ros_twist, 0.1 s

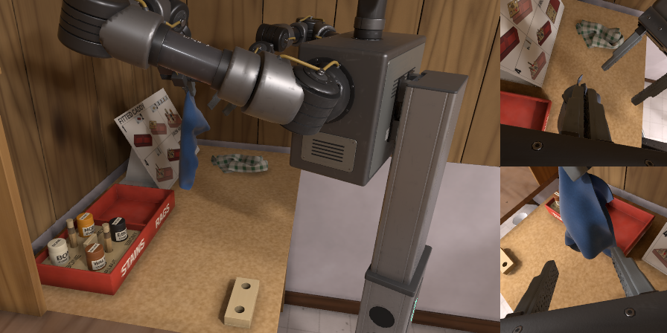R 458 -4 337, 23 74 -63, 96 -29 0, 64. L 499 72 396, 25 -59 -77, -92 -38 0, 3. Base. Camera -226 920 683, 48 -77 -42, -84 -54 3

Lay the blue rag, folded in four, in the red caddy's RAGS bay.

right_twist: {linear: {x: 0.029, y: 0.010, z: -0.017}, angular: {x: -0.02, y: -0.01, z: 0.54}}
right_gripper: {position: 0.064}
left_twist: {linear: {x: 0.000, y: 0.000, z: 0.000}, angular: {x: 0.00, y: 0.00, z: 0.00}}
left_gripper: {position: 0.006}
cmd_vel: {linear: {x: 0.000, y: 0.000}, angular: {z: 0.00}}
